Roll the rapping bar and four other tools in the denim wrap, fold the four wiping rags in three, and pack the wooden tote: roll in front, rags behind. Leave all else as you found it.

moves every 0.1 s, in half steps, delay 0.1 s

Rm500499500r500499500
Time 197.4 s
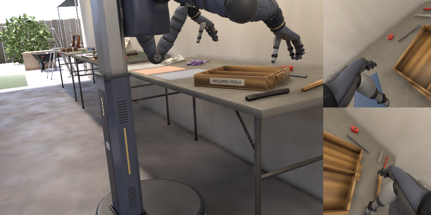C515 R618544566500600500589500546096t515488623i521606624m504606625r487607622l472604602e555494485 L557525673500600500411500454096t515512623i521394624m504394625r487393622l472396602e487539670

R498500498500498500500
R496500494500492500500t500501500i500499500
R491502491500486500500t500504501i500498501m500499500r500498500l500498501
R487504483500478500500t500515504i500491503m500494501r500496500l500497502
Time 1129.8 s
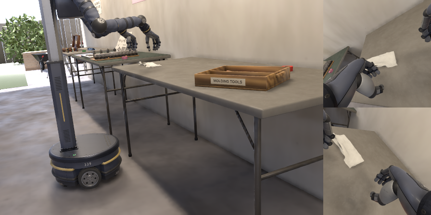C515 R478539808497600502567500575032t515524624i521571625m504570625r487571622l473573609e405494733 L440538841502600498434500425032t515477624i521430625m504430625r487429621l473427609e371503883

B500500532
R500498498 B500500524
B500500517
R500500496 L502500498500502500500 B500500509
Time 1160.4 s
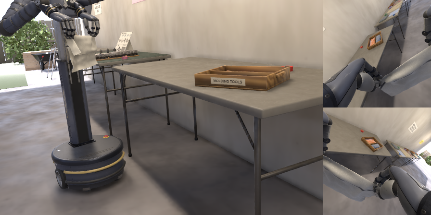C515 R380506664512599500591489461000t516544622i521556626m504554625r487550622l473552610e281487702 L399506709507599491409511540000t515464625i522449626m504449626r487453622l473451609e443440754

B547500499
B551500500
B554500499
B558500499
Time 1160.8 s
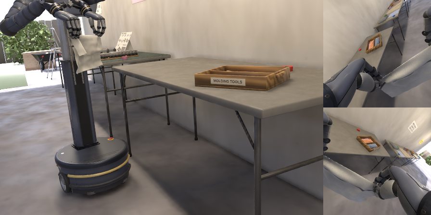C515 R391506647512599500591489460000t516544622i521556626m504554625r487550622l473552610e292487686 L411506692507599491409511540000t515464625i522449626m504449626r487453622l473451609e454440738

B561500499
B564500499
B566500499
B568500499
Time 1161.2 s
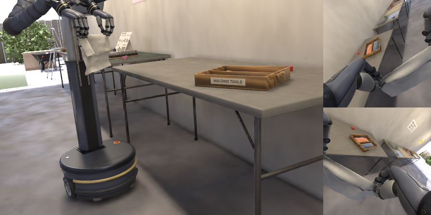C515 R406506626512599500591489460000t516544622i521556626m504554625r487550622l473552610e307487665 L427506671507599491409511540000t515464625i522449626m504449626r487453622l473451609e469440717

B570500499
B573500499
B574500499
B575500499
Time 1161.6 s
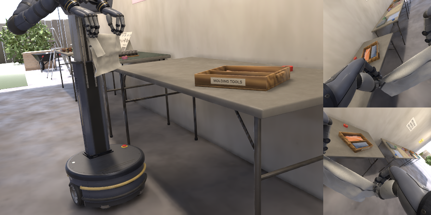C515 R424506601512599500591489460000t516544622i521556626m504554625r487550622l473552610e324487641 L444506646507599491409511540000t515464625i522449626m504449626r487453622l473451609e487440692

B575500499
B576500499
B576500498
B576500498
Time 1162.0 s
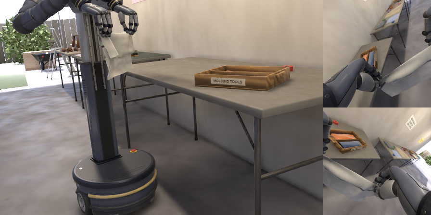C515 R442506575512599500591489460000t516544622i521556626m504554625r487550622l473552610e343487615 L463506620507599491409510540000t515464625i522449626m504449626r487453622l473451609e505440666

B575500499
B574500499
B572500499
B571500499
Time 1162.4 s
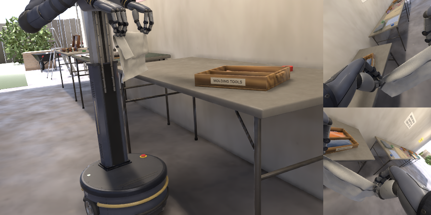C515 R460506548512599500591489459000t516544622i521556626m504554625r487550622l473552610e361487589 L481506593507599491409510541000t515464625i522449626m504449626r487453622l473451609e524440639

B569500499
B567500499
B565500499
B562500499
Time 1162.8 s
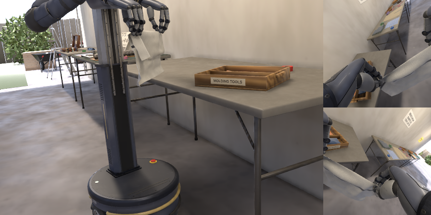C515 R477506524512599500591489459000t516544622i521556626m504554625r487550622l473552610e378487565 L498506569507599491409510541000t515464625i522449626m504449626r487453622l473451609e541440615

B558500499
B555500499
B552500499
B548500499
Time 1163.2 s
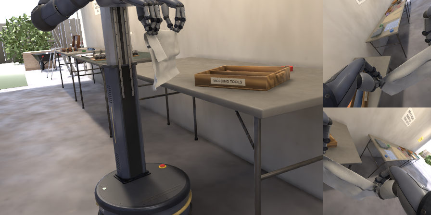C515 R491506504512599500590489459000t516544622i521556626m504554625r487550622l473552610e392487545 L512506549507599491410510541000t515464625i522449626m504449626r487453622l473451609e555440594

B543500499
B539500499
B535500500
B531500500
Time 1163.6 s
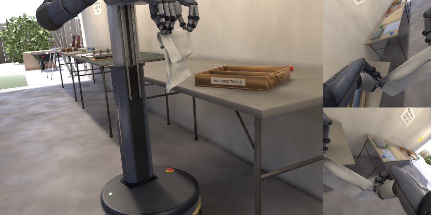C515 R501506489512599500590489459000t516544623i521556626m504554625r487550622l473552610e403487530 L522506534507599491410510542000t515464625i522449626m504449626r487453622l473451609e566440578

B526500500
B521500499
B516500500
B511500500
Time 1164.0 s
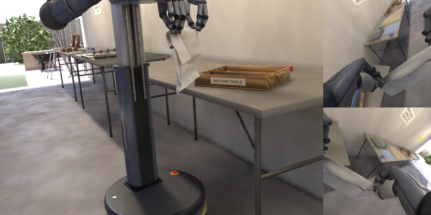C515 R507506480512599500590489458000t516544622i521556626m504554625r487550622l473552610e409487520 L528506525507599491410510542000t515464625i522449626m504449626r487453622l473451609e572440569

B506500500
B502500502
B500500507
B500500515
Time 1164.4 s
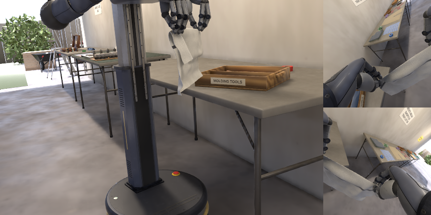C515 R508506479512599500590489459000t516544622i521556626m504554625r487550622l473552610e411487517 L529506524507599491410510541000t515464625i522449626m504449626r487453622l473451609e574440566

B500500523
R504500500 L504500502 B500500531
B500500539
B500500546
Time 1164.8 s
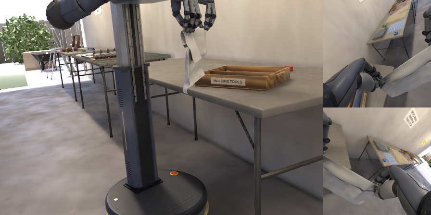C515 R518506482512599501593489465000t516544622i521556626m504554625r487550622l473552610e417487514 L536506528508599491407510535000t515464625i522449626m504449626r487453622l473451609e577440572

R502498502 L502500502 B500500552
B500500558
B500500564
B500500569
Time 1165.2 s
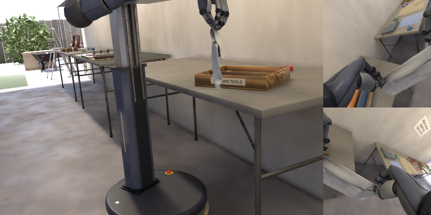C515 R540506491512599503598489481000t516544622i521556626m504554625r487550622l473552610e434487506 L549506539509599493402510519000t515464625i522449626m504449626r487453622l473451609e583440589

R500500502 B500500574
B500500578
B500500581
R500498502 B500500582
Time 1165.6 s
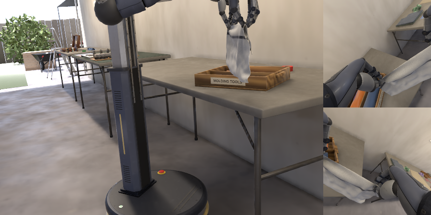C515 R566506508511599506599489503000t516544622i521556626m504554625r487550622l473552610e459487500 L565506558511599495401510497000t515464625i522449626m504449626r487453622l473451609e587440613

B500500584
R500500502 B499500585
B499500586
L498498502 B500500584
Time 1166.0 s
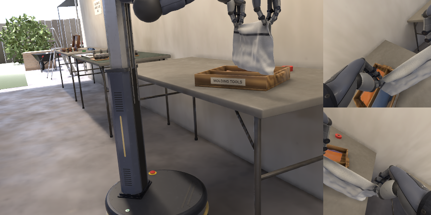C515 R590506535509599508596489527000t516544622i521556626m504554625r487550622l473552610e488487500 L577506582511599498404510473000t515464625i522449626m504449626r487453622l473451609e584440641

B500500583
B500500580
L500500500 B500500577
B500500573
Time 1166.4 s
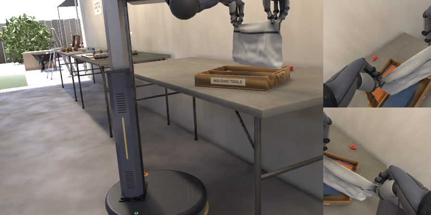C515 R607506565507599510586489550000t515544622i521556626m504554625r487550622l473552610e516487508 L582506608512599500414510450000t515464625i522449626m504449626r487453622l473451609e575439667

B500500569
B500500563
B500500557
L500500498 B500500551
